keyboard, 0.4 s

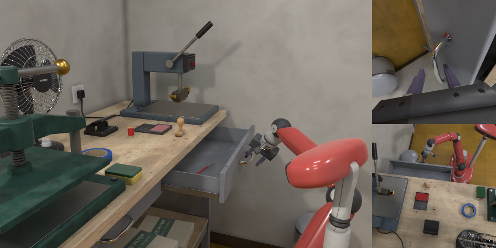R 293 529 1307, -33 79 52, -79 -53 30, 46. Camera 578, 0 27 96, 100 -1 0

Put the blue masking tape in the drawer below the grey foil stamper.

> d4 r9 s7
